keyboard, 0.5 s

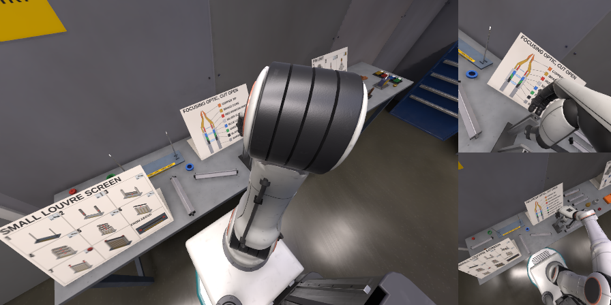R 89 593 570, 0 100 0, -55 0 84, 32, tips 21 40 176, 34 93 178, 9 93 178, -14 57 94, -30 56 84. Base. Head -34 52. Camera 778, 0 79 62, 100 0 0

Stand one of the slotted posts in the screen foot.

> d1 s2 x16 thumb 0 8 0 index 0 -7 0 middle 0 -10 0
